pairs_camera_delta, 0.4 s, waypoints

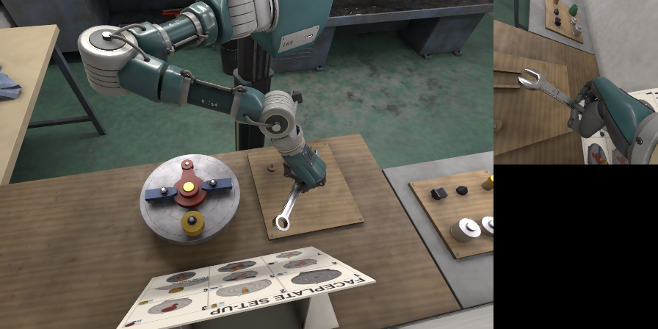R 130 44 695, -15 57 81, 91 40 -11, 7, tips 18 33 106, 17 64 109, 6 45 63, -10 43 55, -22 42 51. Base. Camera 734, 2 -58 -82

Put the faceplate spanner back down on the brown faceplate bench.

position x=+155 y=+25 z=-17 rotation rx=+0.8 ry=-12.9 rz=-17.6 grip=-7 thumb thumb_x=-1 thumb_y=+9 thumb_z=-3 index index_x=+3 index_y=-13 index_z=-8 middle middle_x=+0 middle_y=+0 middle_z=+0 ring ring_x=+0 ring_y=+0 ring_z=+0 little little_x=+0 little_y=+0 little_z=+0 | base forward=+0 left=+0 turn_left=+0.0
